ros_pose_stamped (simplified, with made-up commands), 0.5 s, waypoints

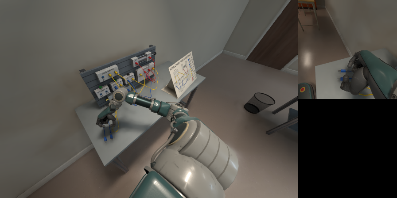R 462 -120 896, -32 32 -89, 74 67 -3, 13, tips 17 27 107, 17 66 108, 6 44 74, -10 40 66, -21 39 60. Base. Head -51 48. Camera 103 -65 1451, 42 -52 -74, -78 -63 0
pose: {position: {x: 0.4622, y: -0.1196, z: 0.8963}, orientation: {x: -0.398, y: -0.888, z: -0.080, w: 0.218}}
gripper: {position: 0.0130}
thumb: {thumb_x: 0.0174, thumb_y: 0.0272, thumb_z: 0.1067}
index: {index_x: 0.0175, index_y: 0.0665, index_z: 0.1077}
middle: {middle_x: 0.0062, middle_y: 0.0439, middle_z: 0.0739}
ring: {ring_x: -0.0101, ring_y: 0.0399, ring_z: 0.0662}
little: {little_x: -0.0212, little_y: 0.0390, little_z: 0.0596}
base: {forward: 0.0000, left: 0.0000, turn_left: 0.000}
head: {pan: -0.889, tilt: 0.836}

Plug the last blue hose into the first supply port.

pose: {position: {x: 0.5006, y: -0.1183, z: 0.7985}, orientation: {x: -0.225, y: -0.947, z: -0.050, w: 0.225}}
gripper: {position: 0.0136}
thumb: {thumb_x: 0.0174, thumb_y: 0.0271, thumb_z: 0.1067}
index: {index_x: 0.0174, index_y: 0.0662, index_z: 0.1077}
middle: {middle_x: 0.0062, middle_y: 0.0440, middle_z: 0.0740}
ring: {ring_x: -0.0102, ring_y: 0.0399, ring_z: 0.0660}
little: {little_x: -0.0209, little_y: 0.0389, little_z: 0.0597}
